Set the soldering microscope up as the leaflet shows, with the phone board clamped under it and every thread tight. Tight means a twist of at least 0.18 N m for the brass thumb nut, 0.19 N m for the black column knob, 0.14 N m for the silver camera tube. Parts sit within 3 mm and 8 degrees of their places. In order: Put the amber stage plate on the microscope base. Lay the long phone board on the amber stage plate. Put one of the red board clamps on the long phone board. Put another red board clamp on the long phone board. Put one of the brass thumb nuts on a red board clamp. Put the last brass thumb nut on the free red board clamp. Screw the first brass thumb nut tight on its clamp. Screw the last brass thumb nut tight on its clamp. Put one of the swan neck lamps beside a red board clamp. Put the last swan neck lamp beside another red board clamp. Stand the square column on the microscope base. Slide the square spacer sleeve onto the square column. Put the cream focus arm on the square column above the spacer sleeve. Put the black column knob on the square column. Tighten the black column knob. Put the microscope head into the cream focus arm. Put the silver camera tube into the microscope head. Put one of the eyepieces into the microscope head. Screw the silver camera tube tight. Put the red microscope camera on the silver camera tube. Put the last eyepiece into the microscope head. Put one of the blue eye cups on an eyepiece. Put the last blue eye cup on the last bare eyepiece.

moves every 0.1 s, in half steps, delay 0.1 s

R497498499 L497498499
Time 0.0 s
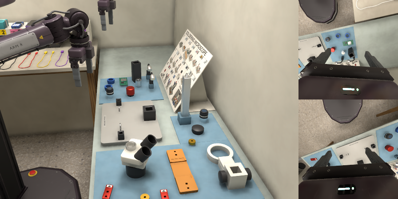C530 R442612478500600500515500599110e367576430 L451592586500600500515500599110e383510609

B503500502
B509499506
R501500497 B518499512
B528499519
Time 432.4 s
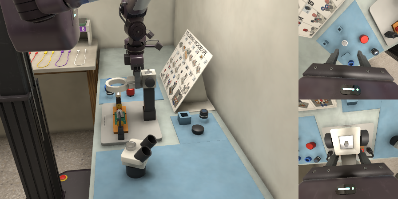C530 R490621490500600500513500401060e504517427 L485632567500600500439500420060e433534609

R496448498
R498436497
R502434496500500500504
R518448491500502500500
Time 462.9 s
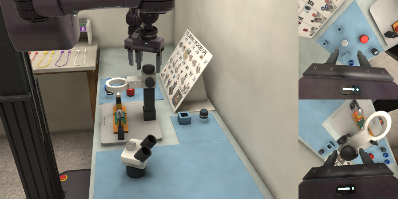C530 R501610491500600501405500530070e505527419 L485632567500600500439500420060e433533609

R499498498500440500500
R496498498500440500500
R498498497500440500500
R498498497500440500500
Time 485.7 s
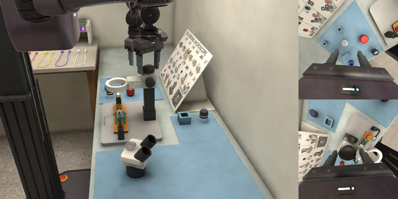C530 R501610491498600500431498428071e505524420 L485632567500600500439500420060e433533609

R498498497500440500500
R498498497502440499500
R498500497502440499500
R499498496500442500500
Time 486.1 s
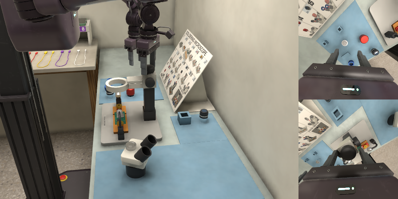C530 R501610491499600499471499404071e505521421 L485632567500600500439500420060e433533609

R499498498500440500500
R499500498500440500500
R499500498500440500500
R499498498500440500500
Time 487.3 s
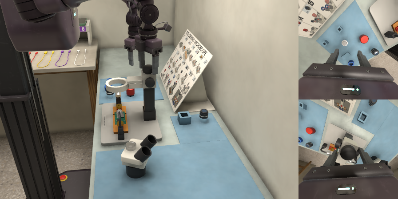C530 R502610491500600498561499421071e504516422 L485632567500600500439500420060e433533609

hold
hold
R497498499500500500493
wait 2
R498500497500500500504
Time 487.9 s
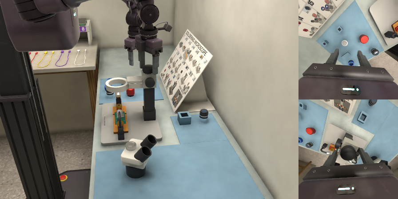C530 R501610491500600498561499421071e504516423 L485632567500600500439500420060e433533609

hold
R498498497500500500493
hold
hold
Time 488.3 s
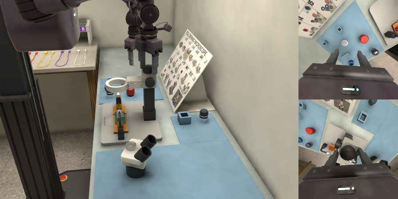C530 R501610491500600498561499421065e504516423 L485632567500600500439500420060e433533609

hold
hold
R499500498502500499493
hold
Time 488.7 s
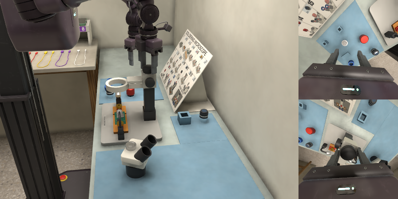C530 R502610491500600498561499421050e504516422 L485632567500600500439500420060e433533609

R498500497500500500493
hold
hold
R498498497500500500493
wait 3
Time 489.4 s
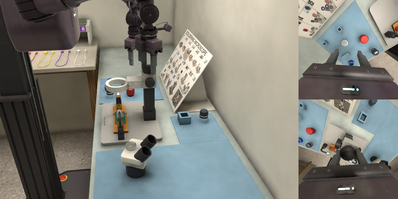C530 R501610491500600498561499421046e504516422 L485632567500600500439500420060e433533609

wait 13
R498498497500508500500
R498498497500536500500
R498498497500564500500
R499498498500576500500
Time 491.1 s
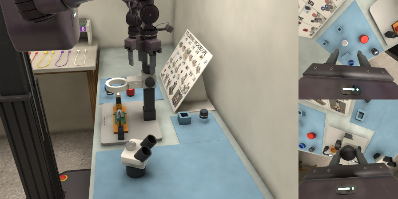C530 R501610491499600499531499405046e504518422 L485632567500600500439500420060e433533609

R499498498500578500500
R498498497500576500500
R498498497500576500500
R498498497499578498500
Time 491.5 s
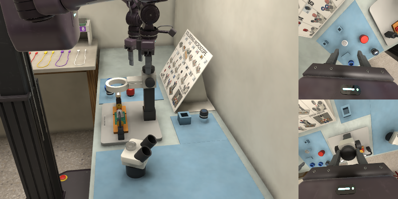C530 R501610491499600500472499404046e505523420 L485632567500600500439500420060e433533609

R498498497499578498500
R498498497500576500500
R498498497500576500500
R499498498500578500500
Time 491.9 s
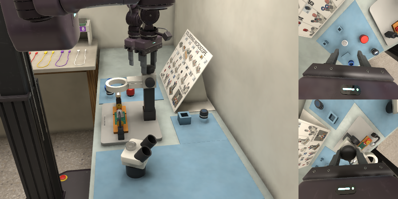C530 R501610491499600500428499431046e505527419 L485632567500600500439500420060e433533609

R499498498500578500500
R499498498500578500500
R498498497500578500500
R498498497500576500500
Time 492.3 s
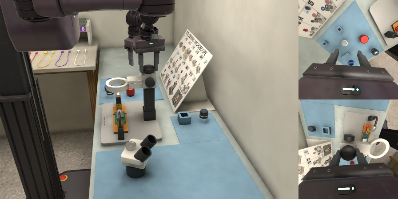C530 R501610491499600501400499491046e505530418 L485632567500600500439500420060e433533609

R499498498500576500500
R499498498500578500500
R498498497500578500500
R496498498500578500500
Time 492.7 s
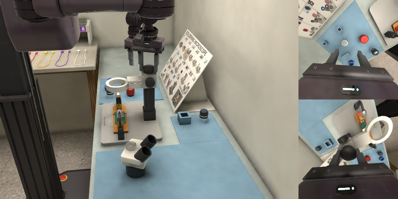C530 R501610491500600502413499549046e505531418 L485632567500600500439500420060e433533609

R498498497500578500500
R498498497500568500500
R498498497500540500500
hold
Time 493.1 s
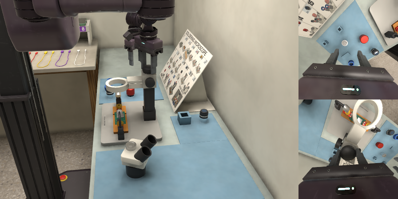C530 R501610491500600502439498579046e505531418 L485632567500600500439500420060e433533609

hold
R498498497500500500524
hold
hold
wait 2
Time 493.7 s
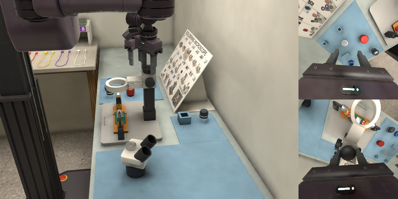C530 R501610491500600502439498579060e505531418 L485632567500600500439500420060e433533609

hold
hold
hold
hold
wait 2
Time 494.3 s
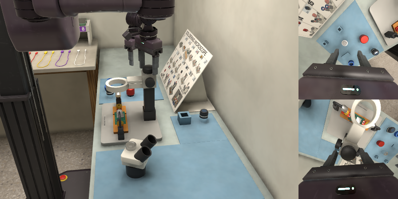C530 R501610491500600502439498579070e505531418 L485632567500600500439500420060e433533609

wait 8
R499500498497500499500e501486509
hold
Re500486507
R498498497498500501500
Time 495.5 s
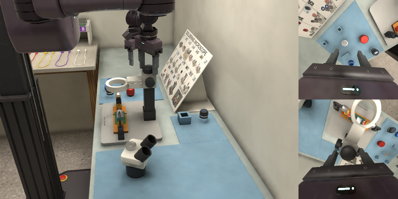C530 R501610491500600500439500579070e505528419 L485632567500600500439500420060e433533609

hold
hold
hold
hold
R498498497499496498500
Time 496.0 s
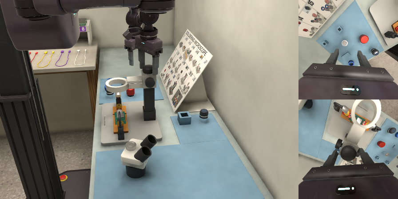C530 R501610491500600500439500579070e505528419 L485632567500600500439500420060e433533609

R498498497500474500500
R497498499500452500500
R499498498502442499500
R499498498502440499500
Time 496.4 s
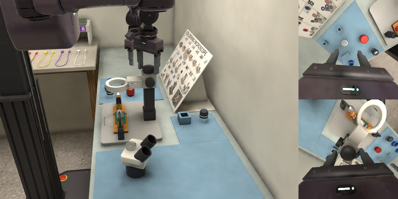C530 R501610491500600500414500552070e505527420 L485632567500600500439500420060e433533609

R498500497500440500500
R498500497500440500500
R499498498500440500500
R499498498500440500500
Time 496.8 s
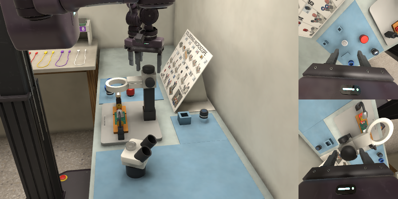C530 R501610491500600500400500508070e505525420 L485632567500600500439500420060e433533609

R499498498500440500500
R498498497500440500500
R496500498500442500500
R496500498500442500500
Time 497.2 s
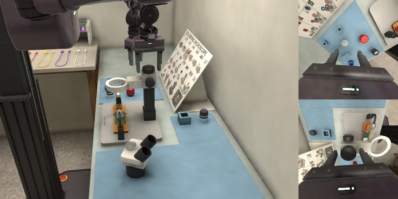C530 R501610491500600500407500463070e505523420 L485632567500600500439500420060e433533609

R499498498500440500500
R499498498500440500500
R498498497502440499500
R498498497502440499500
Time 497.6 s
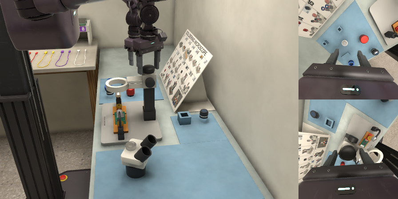C530 R501610491500600500430500428070e505521420 L485632567500600500439500420060e433533609

R499500498500440500500
R499500498500440500500
R499498498500442500500
R498498497500442500500
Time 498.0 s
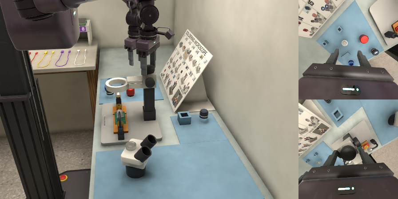C530 R501610491500600500475500403070e505518421 L485632567500600500439500420060e433533609

R498498497500440500500
R498498497500440500500
R499500498502440499500
R497500499502440499500
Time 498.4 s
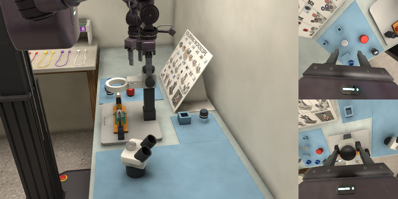C530 R501610491500600500515500401070e504516421 L485632567500600500439500420060e433533609

R499498498500440500500
R497498499500440500500
R497498499500446500500
R498498497500466500500
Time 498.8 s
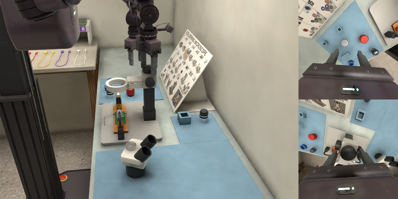C530 R501610491500600500559500420070e504513423 L485632567500600500439500420060e433533609

hold
hold
hold
hold
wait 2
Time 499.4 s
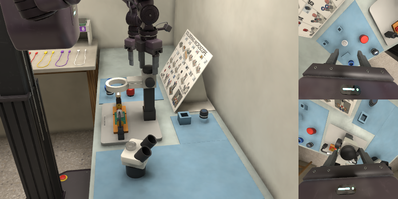C530 R501610491500600500561500421070e503513422 L485632567500600500439500420060e433533609

R499500498500500500493
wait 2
R498498497500500500504
hold
R499498498502500499493
hold
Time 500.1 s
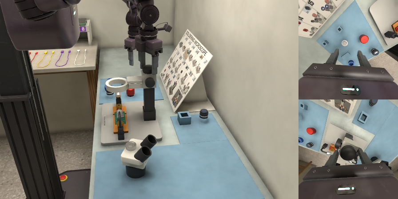C530 R501610491500600500561500421064e504513422 L485632567500600500439500420060e433533609

hold
hold
R498500497500500500493
hold
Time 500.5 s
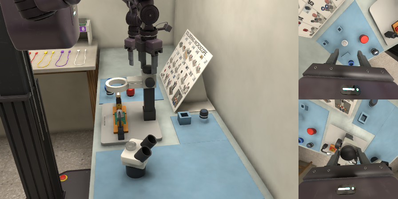C530 R502610491500600500561500421049e504513422 L485632567500600500439500420060e433533609

R498498497500500500493
hold
hold
hold
R498498497500500500493
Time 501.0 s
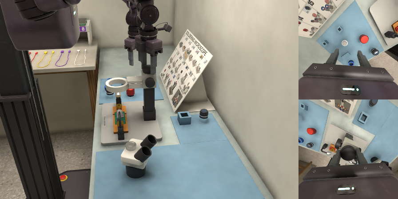C530 R501610491500600500561500421047e504513422 L485632567500600500439500420060e433533609

R498498497500500500504
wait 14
R499498498
hold
hold
R498498497499506498500
R498498497499534498500
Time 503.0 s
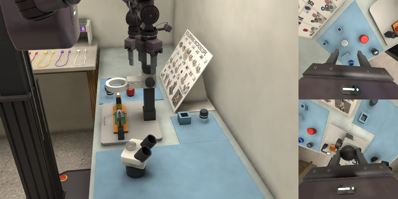C530 R501610491500600500557500418047e504513422 L485632567500600500439500420060e433533609

R498498497500562500500
R499498498500574500500
R499498498499578498500
R498498497499578498500
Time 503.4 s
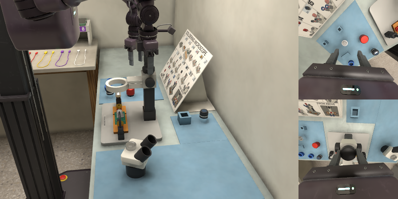C530 R501610491500600500510500401047e504518421 L485632567500600500439500420060e433533609

R498498497500576500500
R501498497500576500500
R501498497498578501500
R498498497500578500500
